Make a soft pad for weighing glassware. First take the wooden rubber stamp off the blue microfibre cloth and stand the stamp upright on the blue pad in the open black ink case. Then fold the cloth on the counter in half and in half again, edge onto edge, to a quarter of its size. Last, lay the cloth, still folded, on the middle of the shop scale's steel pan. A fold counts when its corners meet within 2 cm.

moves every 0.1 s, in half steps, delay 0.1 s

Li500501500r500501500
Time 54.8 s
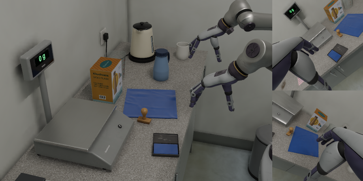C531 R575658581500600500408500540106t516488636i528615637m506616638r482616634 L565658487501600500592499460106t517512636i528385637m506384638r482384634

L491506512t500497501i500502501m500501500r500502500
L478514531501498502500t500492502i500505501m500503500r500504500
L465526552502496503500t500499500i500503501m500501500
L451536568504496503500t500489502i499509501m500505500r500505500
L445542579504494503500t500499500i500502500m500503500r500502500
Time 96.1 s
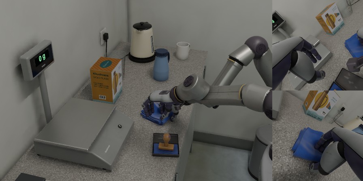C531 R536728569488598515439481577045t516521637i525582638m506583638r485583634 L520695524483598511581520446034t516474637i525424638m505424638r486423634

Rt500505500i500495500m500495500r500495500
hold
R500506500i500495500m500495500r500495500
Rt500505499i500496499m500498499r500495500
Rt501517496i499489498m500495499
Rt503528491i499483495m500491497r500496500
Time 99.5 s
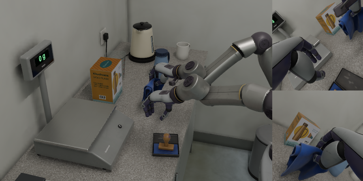C531 R519695591465586536440450562004t518547633i524568638m506567638r487562634 L520695524483598511581520446034t516474637i525424638m505424638r486423634

R460494564510494510500
R463498557509496511500r500499500
R469498547508496510500
R479500532i498478492
hold
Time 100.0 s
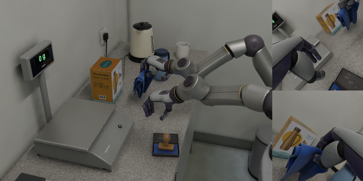C531 R509692607456580541441440555004t519548633i524568638m505567638r487562634 L520695524483598511581520446034t516474637i525424638m505424638r486423634

R497500502501500502500t502522490
Ri498478491m500489495r500499500
R500500500501500502500
hold
Rt502523489i498477491m500488495
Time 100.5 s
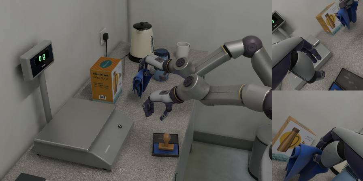C531 R507692609455579542442439554004t519548633i524568639m505567638r487561634 L520695524483598511581520446034t516474637i525424638m505424638r486423634

hold
hold
Rr500499500
hold
hold
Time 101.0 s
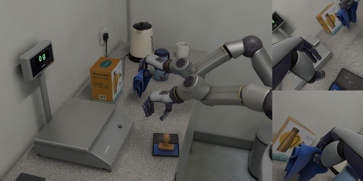C531 R507692609455579542442439554003t519548634i524568639m506567638r487561634 L520695524483598511581520446034t516474637i525424638m506424638r486423634

hold
hold
hold
hold
hold
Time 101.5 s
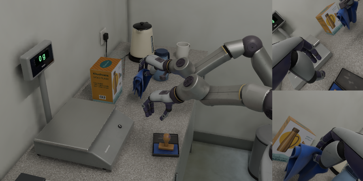C531 R507692609455579542442439554003t519548634i524568639m506567638r487560634 L520695524483598511581520446034t516474637i525424638m505424638r486423634

hold
hold
hold
hold
hold
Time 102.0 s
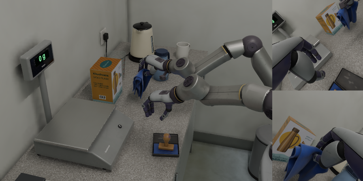C531 R507692609455579542442439554003t519548634i524568639m506567638r487560634 L520695524483598511581520446034t516474637i525424638m505424638r486423634

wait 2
R510516481
R520530462
R523536451501498502500
R522538449
R522536444
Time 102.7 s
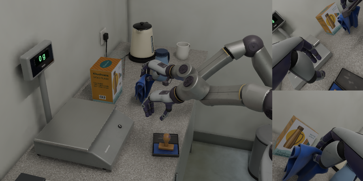C531 R511697602454579542442438553003t519548634i524568639m505567638r487560634 L520695524483598511582520446034t516474637i525424638m505424638r486423634

R519530444
R522528444
R524530445502500499500
R533532448504500503500
R535534453505498504500
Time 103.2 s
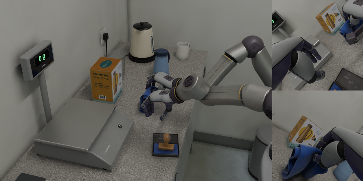C531 R517706587454578542442438553003t519548634i524568639m506567638r487560634 L520695524483598511581520446034t516474637i525424638m506424638r486423634

R537538456505498504500
R538542458505498504500
R537540463505498504500
R536536466505498504500
R536534471505498504500
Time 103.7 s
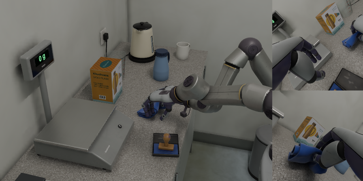C531 R527716575450574544444433549003t519548633i524568639m505567638r487560634 L520695524483598511581520446034t516474637i525424638m505424638r486423634

R535534476502496503500
R534534479502496503500
R529530482504498503500
R515518489
hold
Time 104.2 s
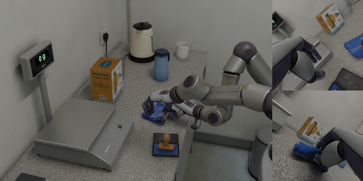C531 R536725568445570545446429545003t519548633i524568639m505567638r487560634 L520695524483598511581520446034t516474637i525424638m505424638r486423634

R500500500500500500500
hold
R501500502499498498500
R505500502494494490500
R510498501487488480500
